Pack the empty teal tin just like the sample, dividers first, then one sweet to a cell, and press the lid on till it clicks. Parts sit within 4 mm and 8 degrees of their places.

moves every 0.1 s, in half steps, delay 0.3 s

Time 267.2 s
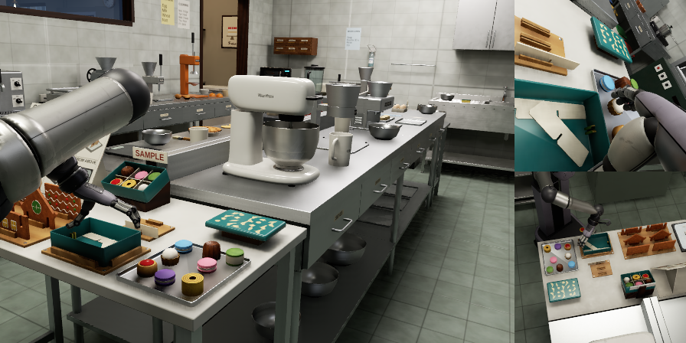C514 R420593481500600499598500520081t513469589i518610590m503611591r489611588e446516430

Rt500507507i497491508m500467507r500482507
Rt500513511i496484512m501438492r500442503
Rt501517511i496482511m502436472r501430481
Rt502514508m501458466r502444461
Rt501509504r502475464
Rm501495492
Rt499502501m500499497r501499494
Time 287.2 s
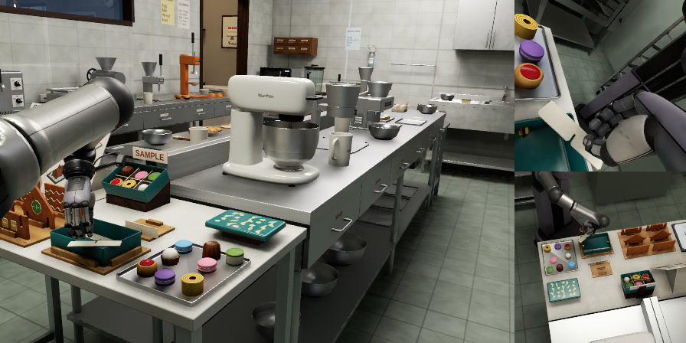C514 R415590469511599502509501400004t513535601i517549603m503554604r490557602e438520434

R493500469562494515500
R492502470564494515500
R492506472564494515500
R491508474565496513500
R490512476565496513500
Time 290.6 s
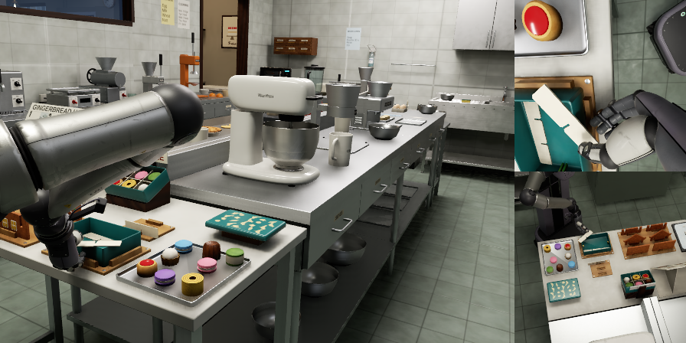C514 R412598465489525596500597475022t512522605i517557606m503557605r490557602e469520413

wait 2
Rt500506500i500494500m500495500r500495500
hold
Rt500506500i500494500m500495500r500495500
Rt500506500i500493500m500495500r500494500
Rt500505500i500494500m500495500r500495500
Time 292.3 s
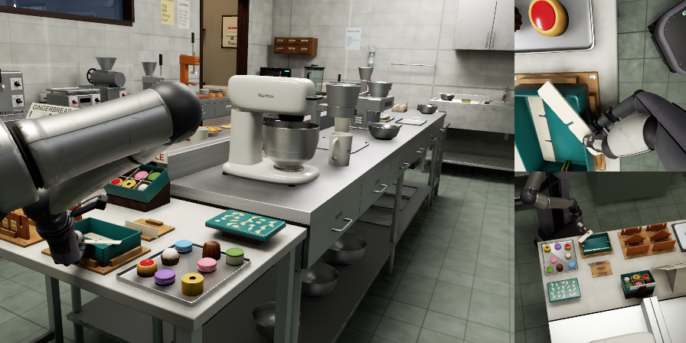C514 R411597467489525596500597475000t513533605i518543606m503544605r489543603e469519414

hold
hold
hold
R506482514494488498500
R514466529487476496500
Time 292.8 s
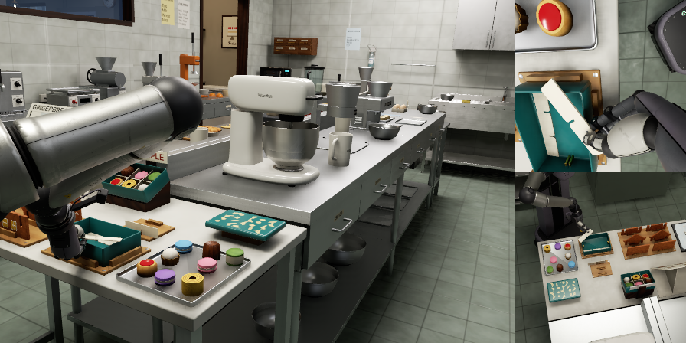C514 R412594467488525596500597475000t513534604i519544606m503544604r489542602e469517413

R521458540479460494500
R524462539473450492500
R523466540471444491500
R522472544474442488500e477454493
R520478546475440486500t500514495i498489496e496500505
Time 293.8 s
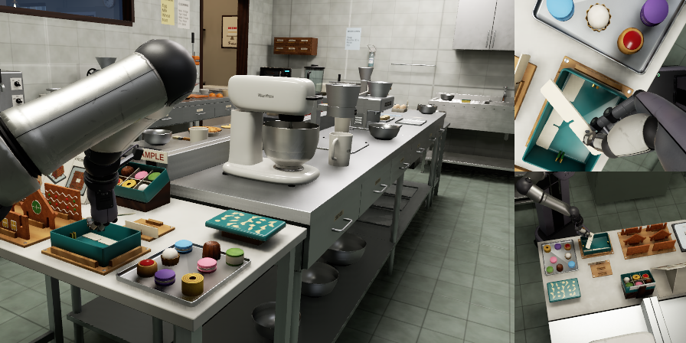C514 R419586480447554565533584457000t513534605i519543606m503544604r490542602e468505407

R514494544482420463500
R512496543487422461500
R513496541491422460500
R511496541496422457500
R509498538500422458500
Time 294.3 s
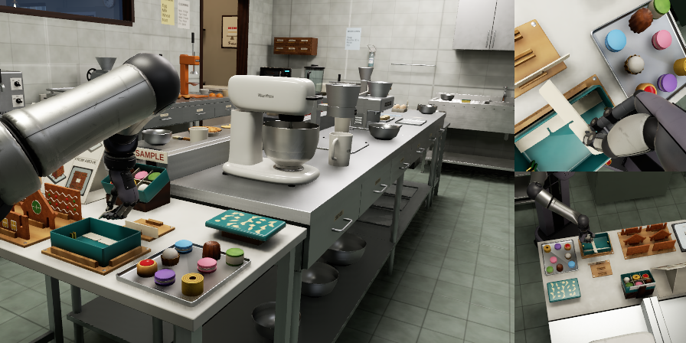C514 R423586489438576519571565474000t513533605i519543606m503544604r490542602e460510419

R511498539506422458500
R511500539510422459500
R513498539516422461500
R511496539520422462500
R511494539523422465500
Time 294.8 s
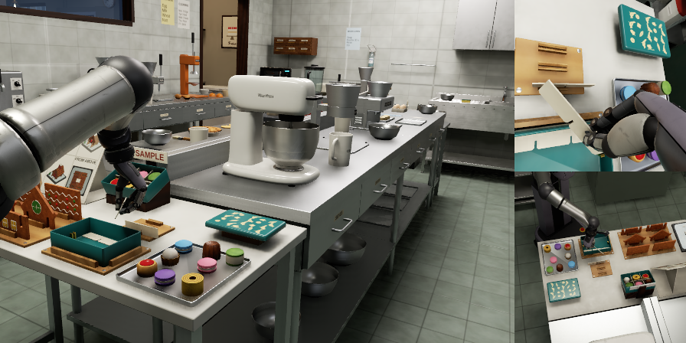C514 R426586497461592489589540520000t513533605i519543606m503544604r490542602e448511427

R513494541527422466500
R516494544530422469500
R521496548533424474500
R528508561526440483500
R535526569517462491500
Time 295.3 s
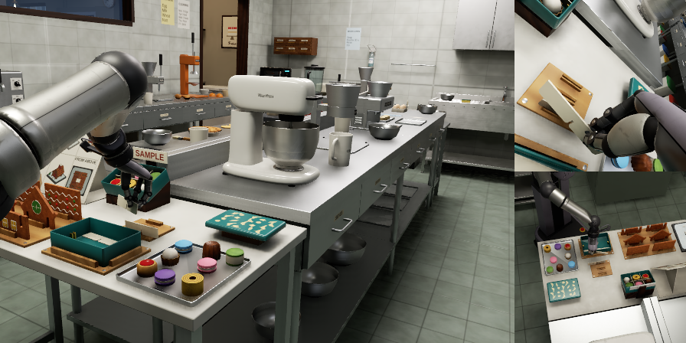C514 R430585506494599491570511571000t513533605i519543606m503544604r490542602e446509428

R533550564509482497500
R522566546
R510562524
R502548509
R498530501
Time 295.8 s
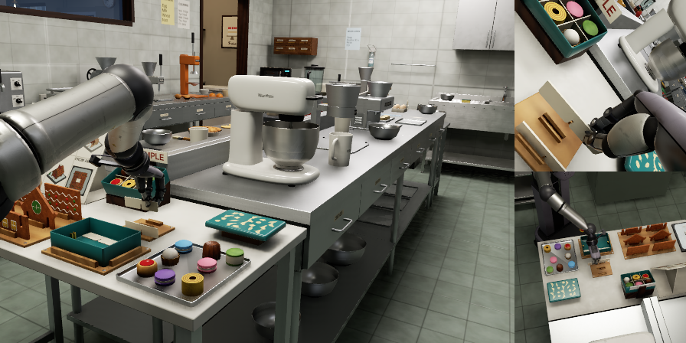C514 R436590520504600505542494591000t513533605i519543606m503544604r490542602e448514429

R498520499
R497512497
R497508497
hold
Rt501515494i498490496r501497498
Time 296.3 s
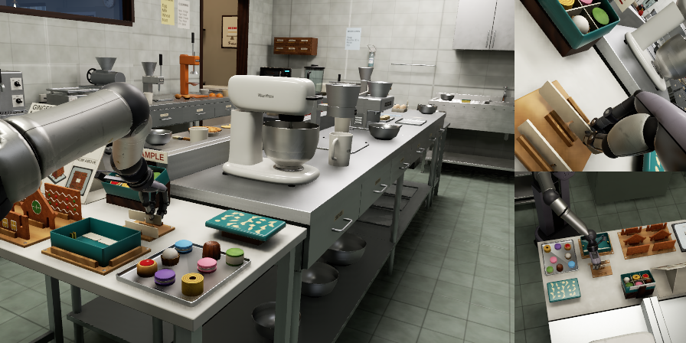C514 R437599522504600506542493590000t513533605i519543606m503544604r490542602e445521432

hold
hold
Rr500498499
hold
hold
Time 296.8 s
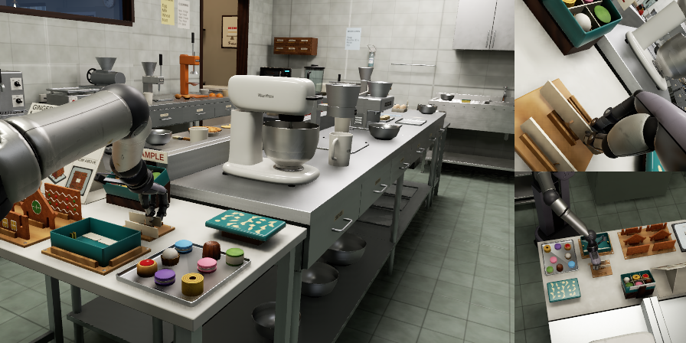C514 R437600522504600506542493590000t513534605i518543606m503543604r490542602e445522432

R497496497
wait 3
R497470497
R495442496501500498500
R493412496498500493500
R492398493494500486500
R490396476486502471500
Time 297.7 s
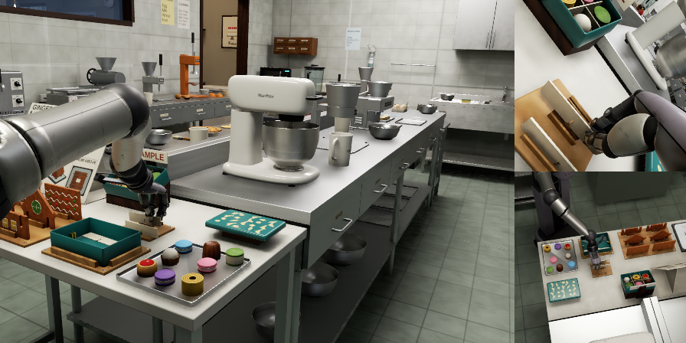C514 R436599522504600506542493590000t513534605i518543606m503543604r490542602e445521432

R490406457480506456500
R485434431474508442500
R482462415470508433500
R480484402470508428500
R481496398469508430500
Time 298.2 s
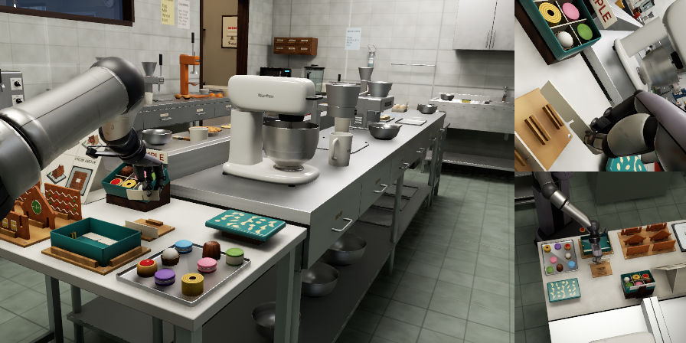C514 R436580518518598500542493590000t513534605i518543606m503543604r490542602e443510429

R482504394474508440500
R483512399479506452500
R488532423486504469500
R492548452
R496554478
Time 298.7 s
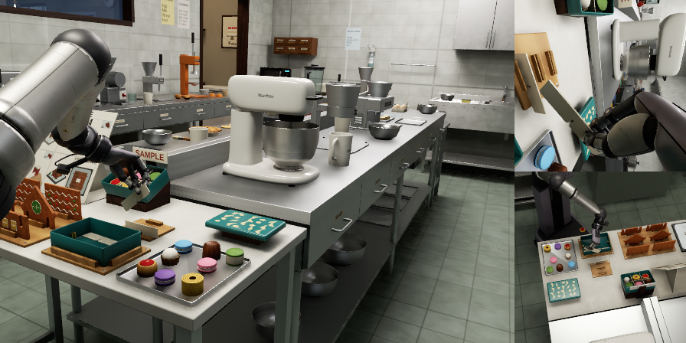C514 R433575499559578480543491590000t513534605i518543606m503543604r490542602e430501429

R498544493
R498532499
R498524499
R498516499
R498510499
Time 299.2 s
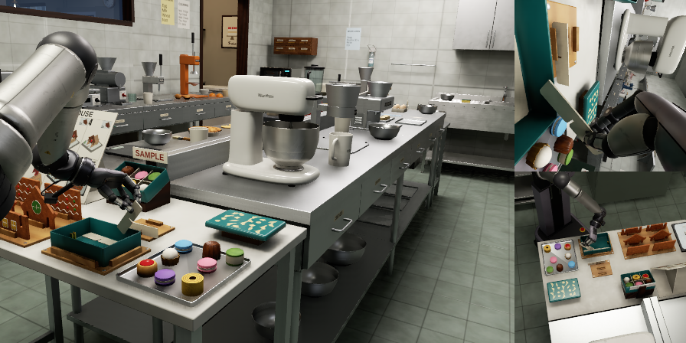C514 R432583489569568474543490590000t513534605i518543606m503543604r490542602e425503431

hold
R496502499
hold
hold
hold
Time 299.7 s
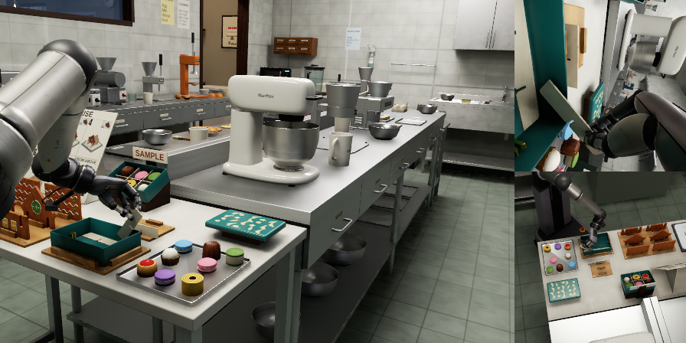C514 R432587489569568474543490590000t513534605i518543606m503543604r490542602e424506432

R503500505
R505502510
R507506511
R504510507
R501512502
R498510499
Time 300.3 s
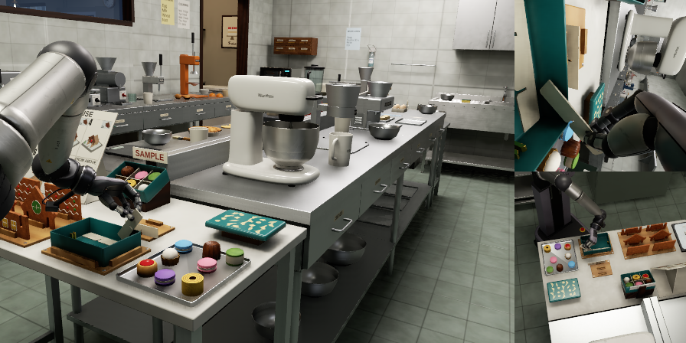C514 R433588490569568474543490590000t513534605i518543606m503543604r490542602e424506433

R498506499498500501500
R496502501
R489500503493500504500
R482498505490500505500
R476498510488500507500
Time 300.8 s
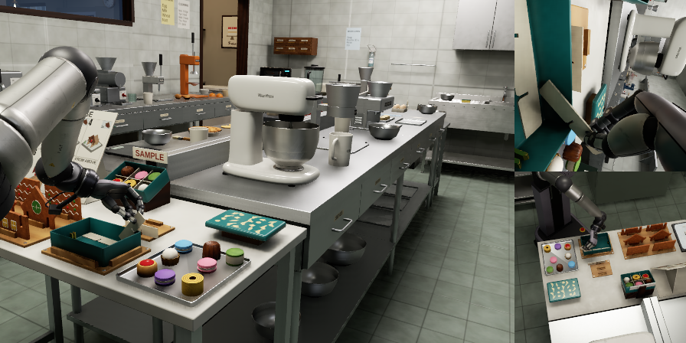C514 R433590491569568474543491590000t512534605i518543606m503544604r490542602e424508434

R473498513487500509500
R473500513485500508500
R476500511485500508500
R481500509483500509500
R488502507482500511500
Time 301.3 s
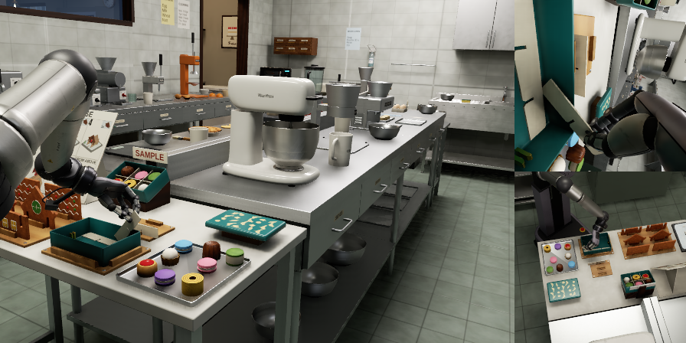C514 R430590492566568469544498590000t512534604i518543606m503544604r490542602e423510434

R493502504482500511500t502516493i498489495r500499499
R496502501483500509500
R497502497
R497500495t502515494i501489496
hold
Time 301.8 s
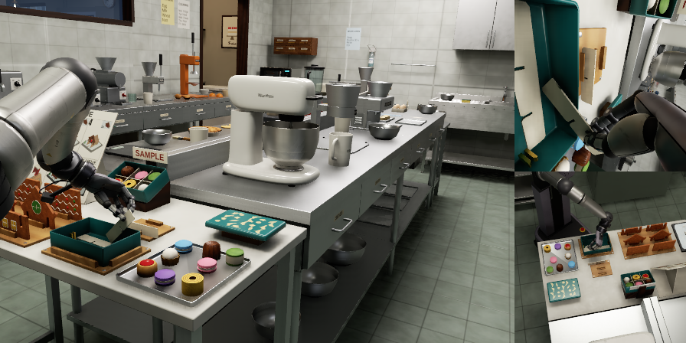C514 R426590494561569461543513589000t512534604i517543606m503544604r490542602e423513435

hold
hold
Rt502514494i499487495m501498499
hold
hold
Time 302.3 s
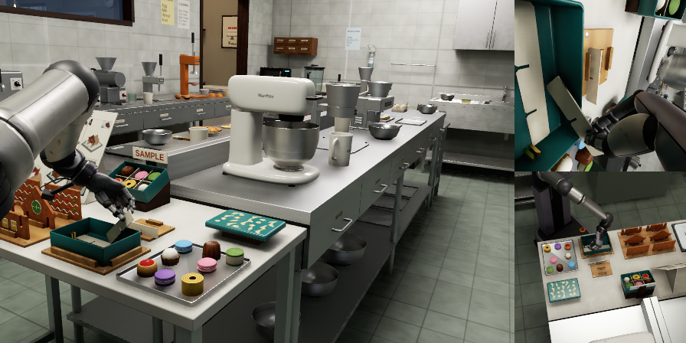C514 R426591494560568457543518589000t512535604i517544606m503544604r489542601e424514436

Ri501489496r501500500
R499498498
R497498497
hold
R494498492
R493496489
R493496489
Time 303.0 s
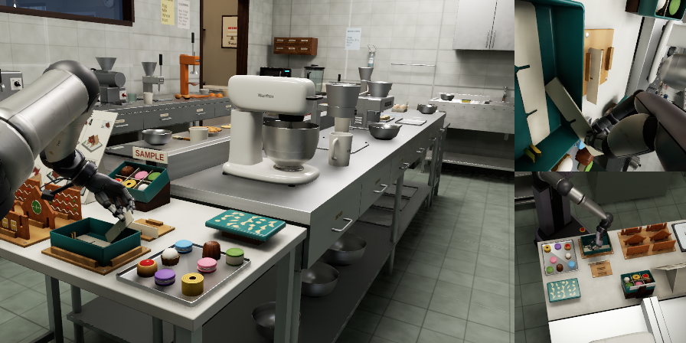C514 R426591494560568457543518589000t512534604i516544606m504544604r490543602e424514436

R496498493
hold
hold
R499498498
hold
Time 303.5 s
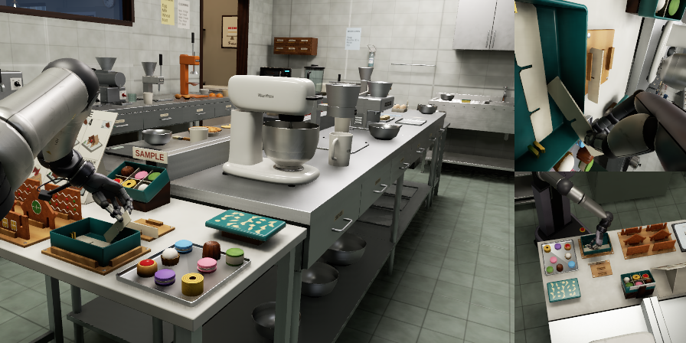C514 R425591492560568457543518589000t512534604i516544606m504544604r490543602e424513435

R500498500498494501500
R503502503496482507500
R508504509490478512500
R511506514483484516500
R509504513479492515500
R503504509479498513500
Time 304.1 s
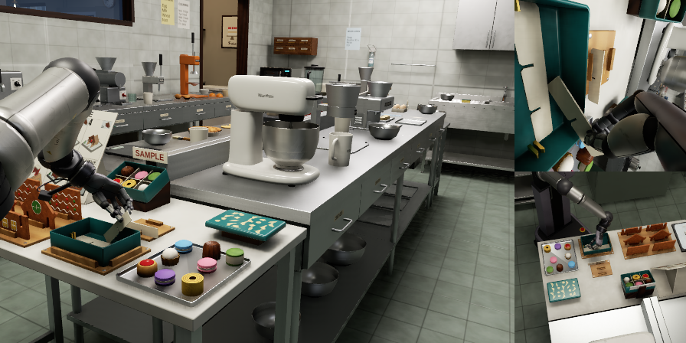C514 R425591493560568458540519590000t512534604i516544606m504544604r490542602e424512435

R499500504
R498496499493500504500
R497492497
R499490498
R499488498
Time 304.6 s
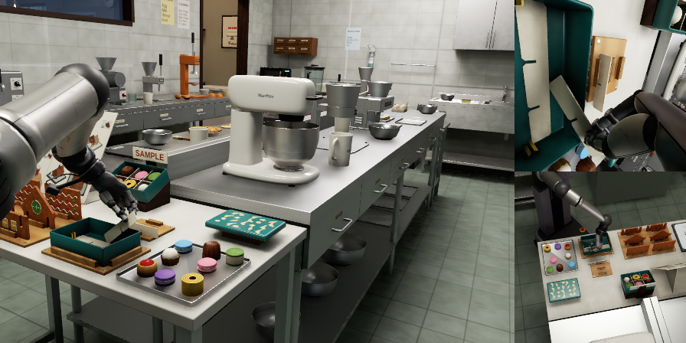C514 R427592495557568454531534589000t512534604i516544606m504544604r490542602e428515435

R497486495
R495486494
R495486494t502515495m500499500r499500500
R495488494
R494488494
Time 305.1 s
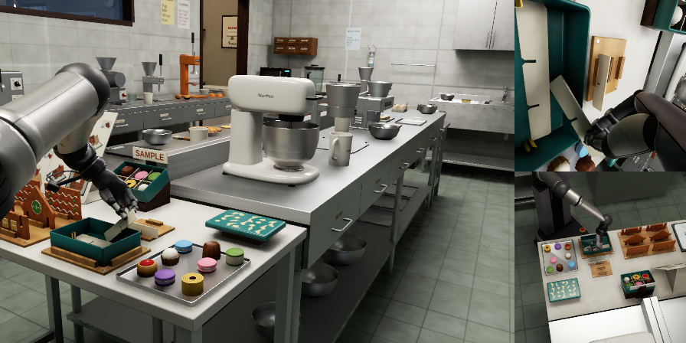C514 R427590495556568453531535588000t513534604i516544606m504543604r490542602e428514435

R494490494
R495494494
hold
hold
hold
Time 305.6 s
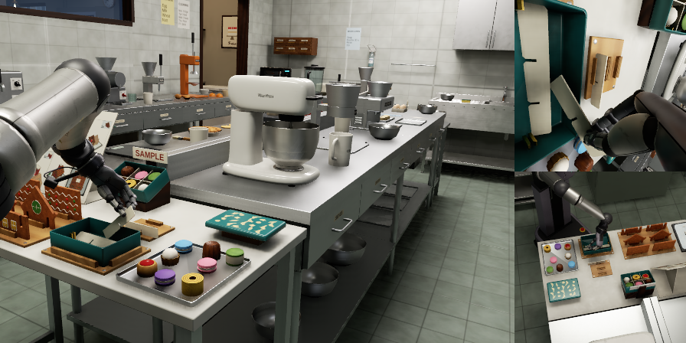C514 R426588494556568453531535588000t513535605i516544606m504544605r489542602e428513435

R497494495
R496492493
R494490492
R495490490
R495492490
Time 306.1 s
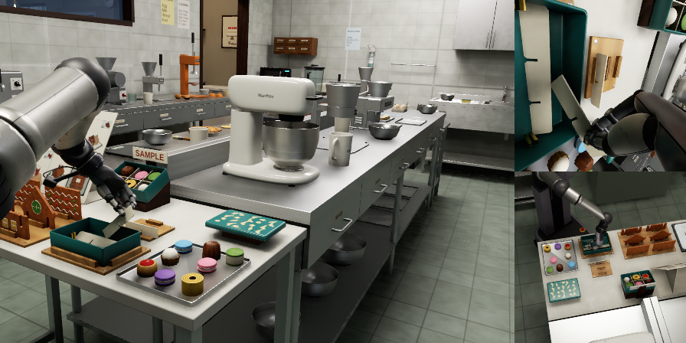C514 R426588494556568453531535588000t513535605i516544606m504544605r489542602e429512435

R495492490
R495494490
R493494488
R493496488
R495496490
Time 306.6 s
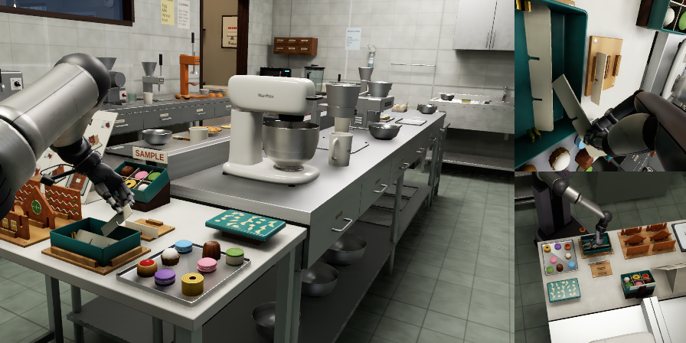C514 R425586492556568453531535588000t513535605i516544606m504543605r489542602e429511434

R494496492
R492498491
R492498491
R493498489t500514494m500499499r500499500
R493498489
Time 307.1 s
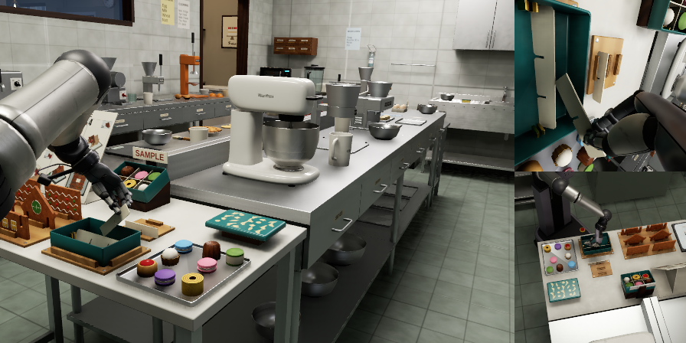C514 R425586490556568453531535588000t513534605i516545606m504543605r489542602e429509433

R492498491
R494498494
hold
Rm500497499r500499499
hold
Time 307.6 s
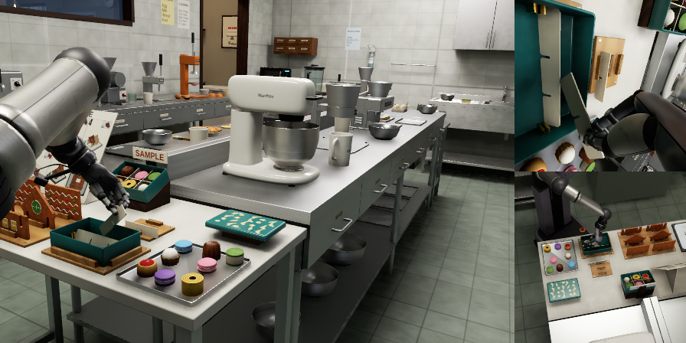C514 R423586489556568453531535588000t513534605i516544606m504543604r489542602e430508433

hold
R501500502509502490500
R502500507518504482500
R505504512523504478500
R507508517523502480500
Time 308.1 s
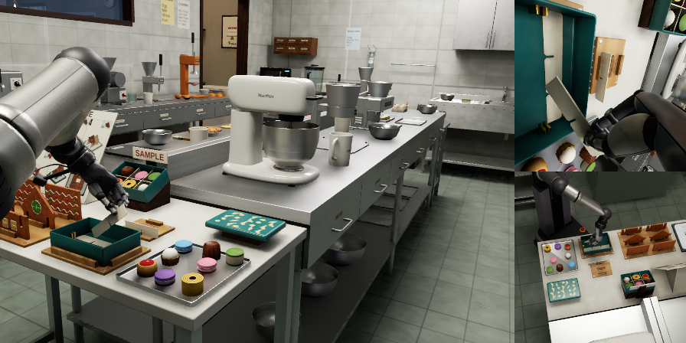C514 R423586489556568453531535588000t512534605i516544606m504543604r489542601e429508433

R509514517520500483500
R510518516519500487500e475510507
R507518511
R504514507
R503510505
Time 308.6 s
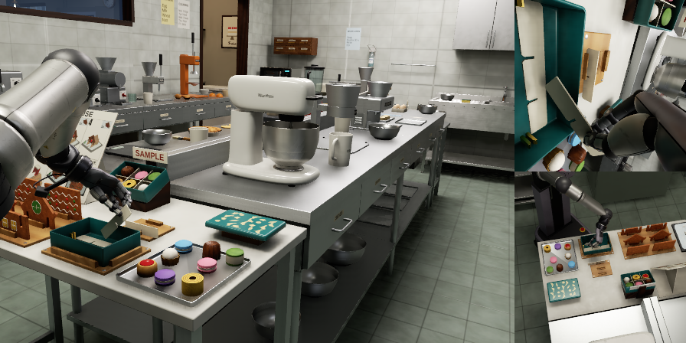C514 R425587492565566462536517592000t512534605i516543606m504543604r489542601e425509434

hold
hold
hold
hold
R499502498502500501500
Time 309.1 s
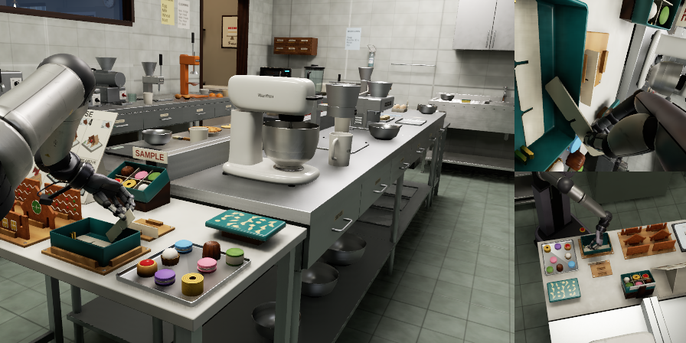C514 R426590494566566465537512592000t512534605i516543606m504543604r489542601e422511435

R497504495
R497504495501500502500t500514494m500497498r501500500
R496502493
R494500492
R491498489
R491498489
R493498489
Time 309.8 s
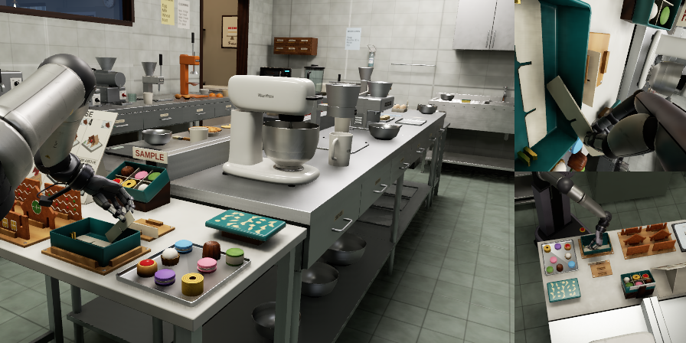C514 R426591494566567465536512592000t512534604i516543606m504543604r490542601e423511435

R496496493
R497494495
R499492496
R499492498
R497490495
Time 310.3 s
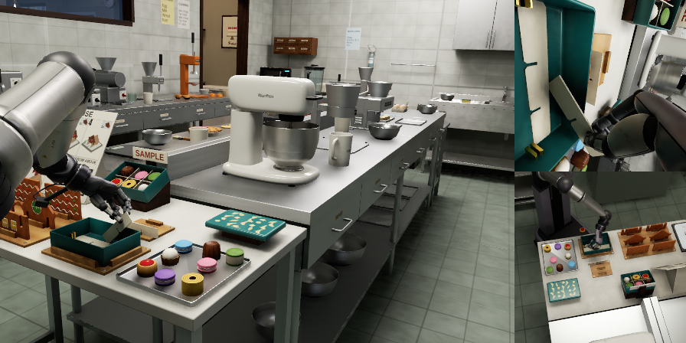C514 R425591492565567465536512592000t512534604i516543606m504543604r490542601e423510434

R497488495
R497486495
R497486497
R497488497
hold
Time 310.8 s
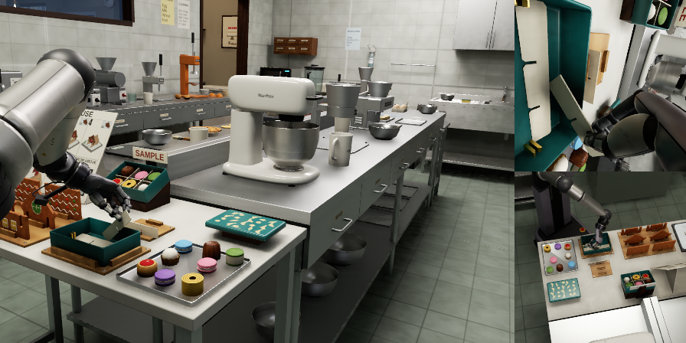C514 R425589492565567465537512592000t512534604i516543606m504543604r490542601e423509434

R499494498
hold
hold
R499498498
hold
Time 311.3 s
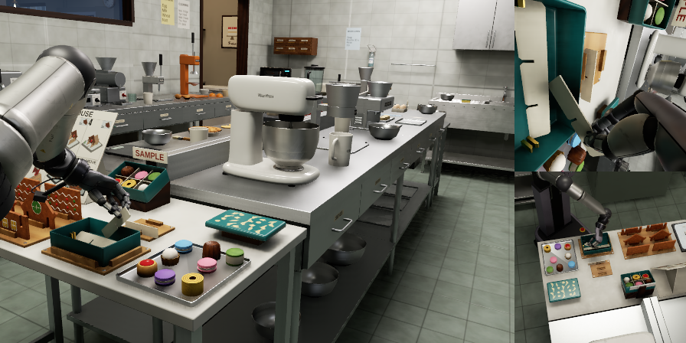C514 R425588491565567465537512592000t512534604i516543606m504543604r490542601e423508433

hold
R497496495
R496494493
R494492492
R494492492
R496494493
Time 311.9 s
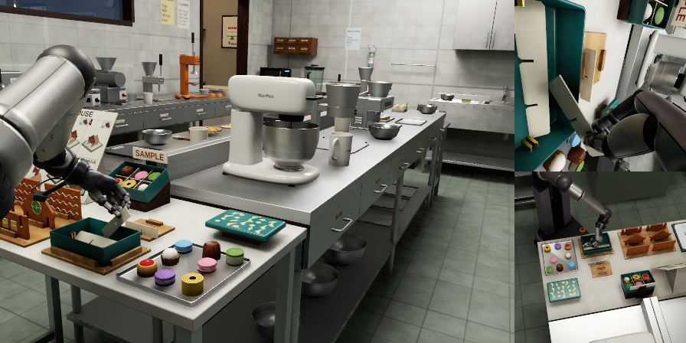C514 R425587491565567465537512592000t512534604i516543606m504543604r490542601e423508433

R496494493t500514495i501490496m500496498
R496494493
R495494494
Ri499491496m500497498
hold
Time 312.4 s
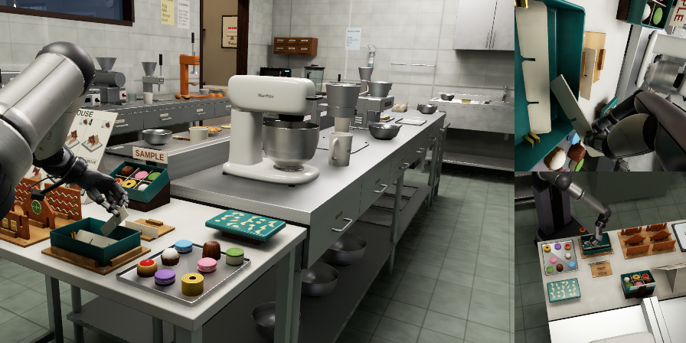C514 R424586490565567465536512592000t512534604i517544606m504543604r490542601e423506433

hold
R499496498
R499494496
R497494495
R497496495
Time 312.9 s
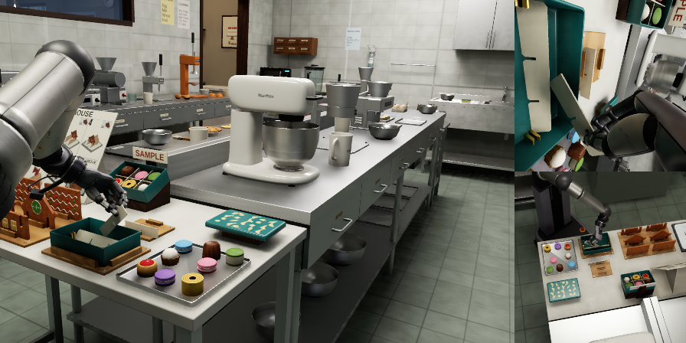C514 R424586489565567465537512592000t513534604i519545606m503543603r490542601e423506433

R495496494
R495496494
R495496494
R495498494
hold
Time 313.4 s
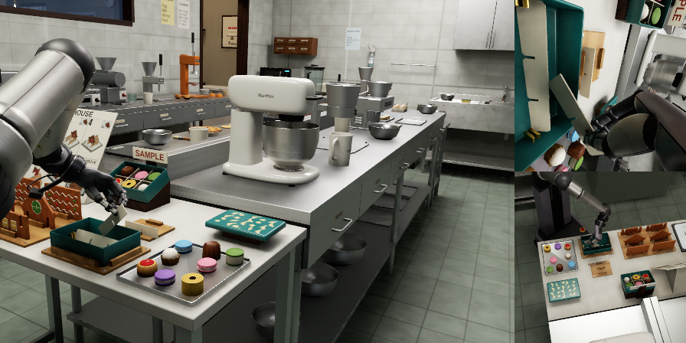C514 R424585489565567465537512592000t513534604i519544606m503543604r490542601e423505432

hold
hold
hold
hold
hold
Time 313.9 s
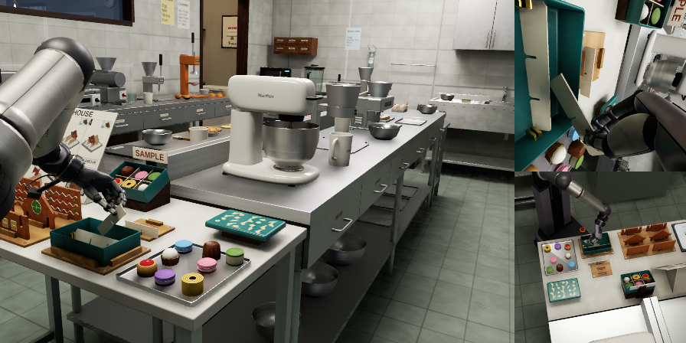C514 R423585488565567465537512592000t513534604i519545606m503543603r490542601e423505432

hold
hold
R499500498500498500500t498513495i498489497m501496498
hold
R497498495
hold
R495498494
R495498494
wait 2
